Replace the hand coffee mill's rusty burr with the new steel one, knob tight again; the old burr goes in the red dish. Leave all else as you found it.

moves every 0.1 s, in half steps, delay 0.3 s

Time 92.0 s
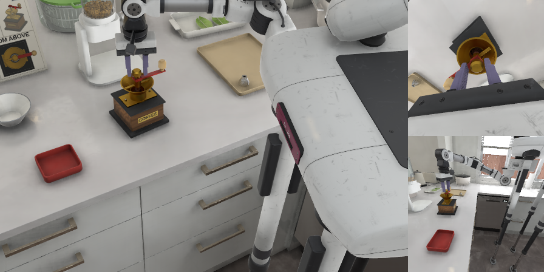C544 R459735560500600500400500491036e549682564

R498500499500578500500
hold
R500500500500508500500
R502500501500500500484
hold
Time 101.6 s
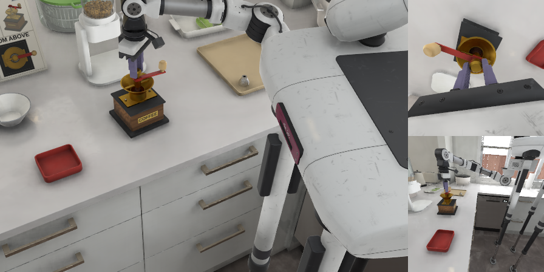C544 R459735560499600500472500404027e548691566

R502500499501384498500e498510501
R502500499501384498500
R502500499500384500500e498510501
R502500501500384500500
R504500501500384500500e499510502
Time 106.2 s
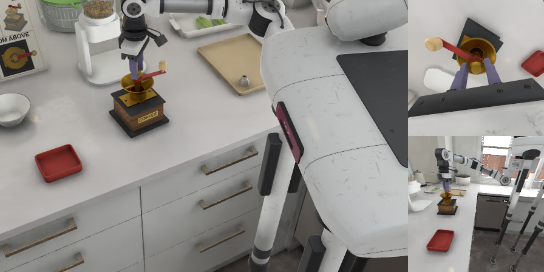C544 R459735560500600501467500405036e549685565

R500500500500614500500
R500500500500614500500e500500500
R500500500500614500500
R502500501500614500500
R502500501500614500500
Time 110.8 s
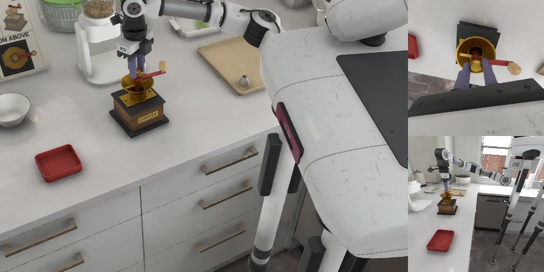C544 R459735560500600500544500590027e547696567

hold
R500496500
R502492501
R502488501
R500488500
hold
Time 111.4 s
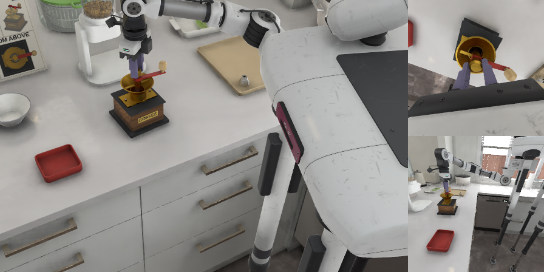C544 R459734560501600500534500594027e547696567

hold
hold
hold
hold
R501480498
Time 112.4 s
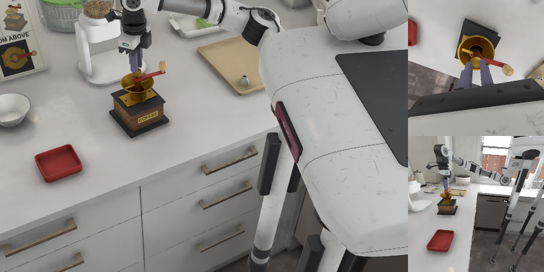C544 R459728559500600499535500594017e546694566

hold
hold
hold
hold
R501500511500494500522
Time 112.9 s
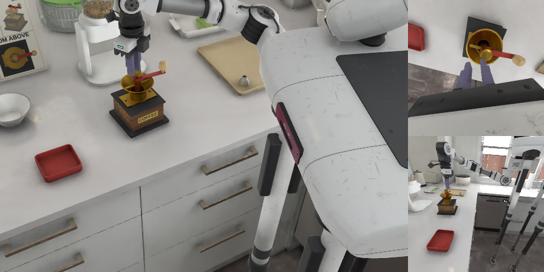C544 R458728553500600500546500589020e545692565

R504500522500490500500
R505502526500488500500
R505504526500488500500
R503504526500488500500
R502502523500490500500
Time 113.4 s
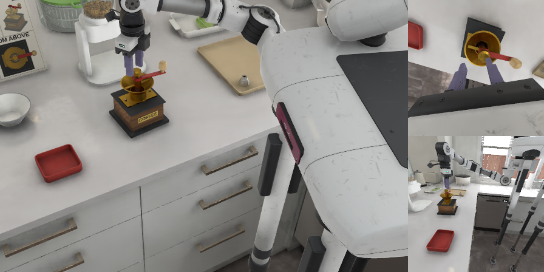C544 R458728556500600500542500591042e545692565

R500500515500494500500
hold
hold
hold
R501514498
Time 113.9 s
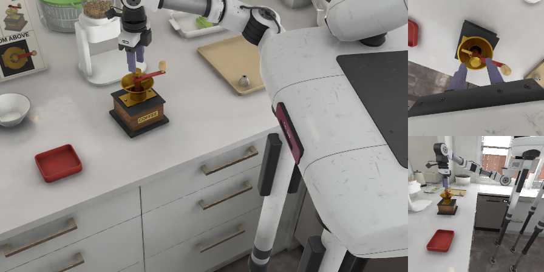C544 R459729561500600500534500594042e546693566

R501530496
R501536496
R501530498e507508504
R501518498e501504502
Re504498501
hold
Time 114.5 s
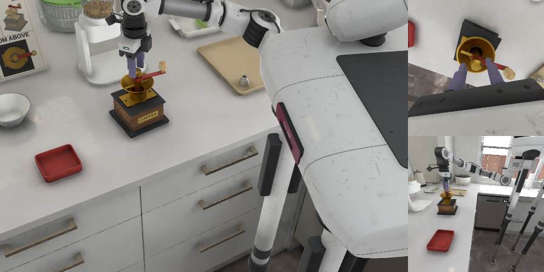C544 R459734560500600500534500594042e546696567

hold
R500500500500500500478
hold
hold
hold
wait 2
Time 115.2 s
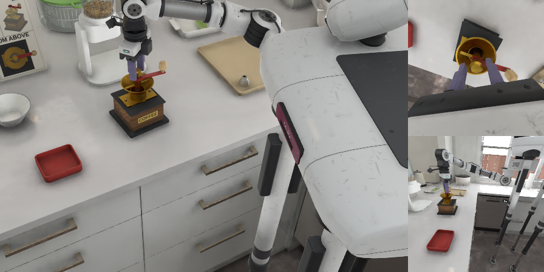C544 R459735560500600500534500594042e547696567

hold
hold
hold
R500500500500500500490
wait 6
R500498500
R501494498
R501490498
R500500500
hold
hold
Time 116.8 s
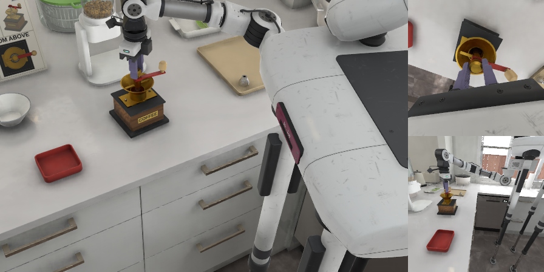C544 R459735560500600500534500594027e547696567

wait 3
R500500500500500500514
R501498498500500500509
hold
R500498500
hold
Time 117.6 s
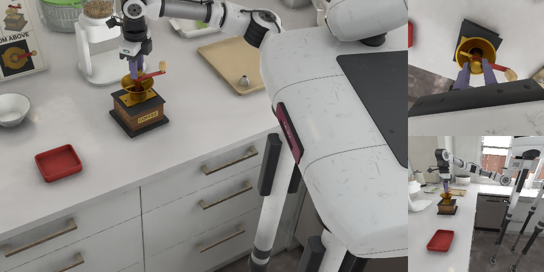C544 R459735560500600500534500594027e547696567

R499500502500528500500
R500498500500570500500e501492498
R500498500500598500500
R502500501500604500500e502488499
R500500500500606500500
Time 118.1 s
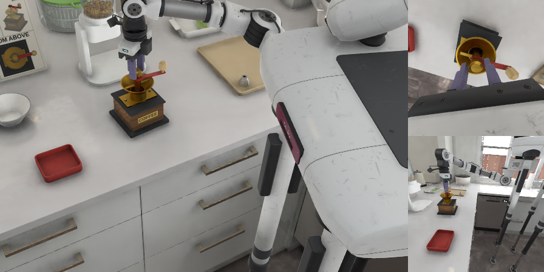C544 R459735560500600500546500589036e547696567

R500500500500606500500e501488498
R500500500500606500500
R502500501500606500500e503484497
R500500500500606500500
R499498502500606500500e501484496
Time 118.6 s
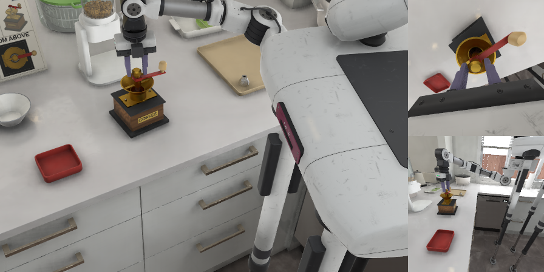C544 R459735560500600500599500517036e547694566

R498500499500606500500
R500500500500606500500e503484497
R501502498500604500500
R500498500500604500500e504482495
R500500500500576500500
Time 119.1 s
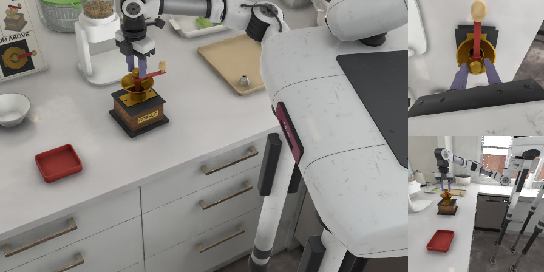C544 R459735560500600500572500430036e548690566

R500500500500536500500
hold
R500500500500500500484
hold
hold
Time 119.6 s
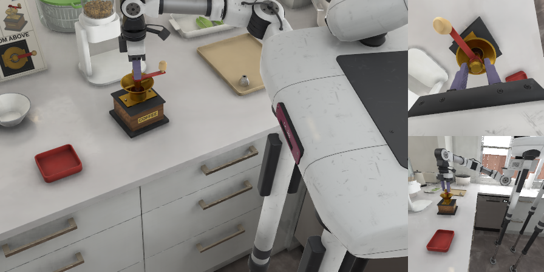C544 R459735560501600500518500402036e548687565

hold
hold
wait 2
R500500500500470500500
R500500500500430500490e501508502
R500500500500402500500
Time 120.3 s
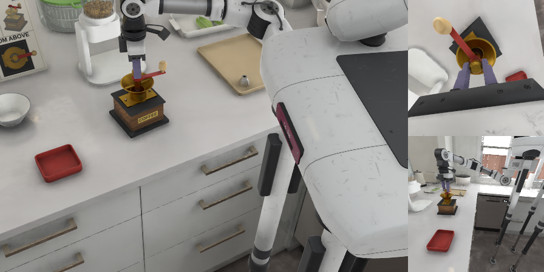C544 R459735560501600500518500402027e548687565

R501500498500394500500e499512504
R501498498498392499500
R499498498498390499500e498510501
R499498498500392500500
R501498498500392500500
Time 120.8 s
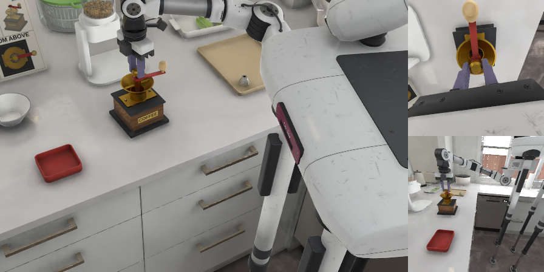C544 R459735560500600500575500434027e548690566

R500498500500392500500e499510502
R500500500500392500500
R500500500500390500500
R500500500500390500500e499508502
R499500502500392500500
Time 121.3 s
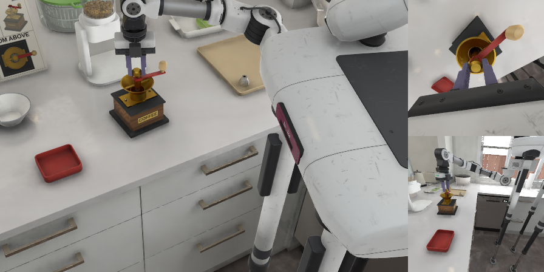C544 R459735560500600500598500521028e547693566

R500500500500394500500
R500500500500422500500
R501500498500460500500
Re502498501
hold
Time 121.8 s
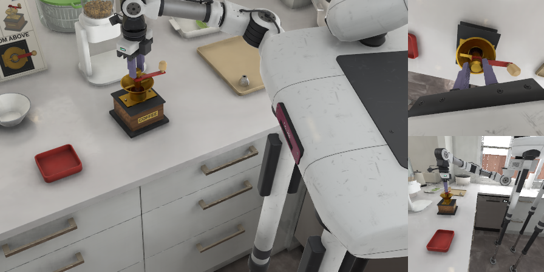C544 R459735560500600500538500592027e546696567

hold
R500498500
R500494500
R500490500
R500488500
R500500500
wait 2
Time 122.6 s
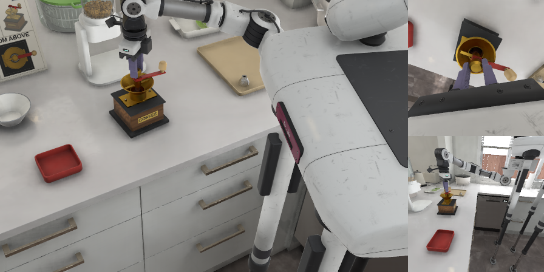C544 R459735560501600500534500594027e547696567

hold
hold
hold
R500500500500500500515
R500500500500500500509
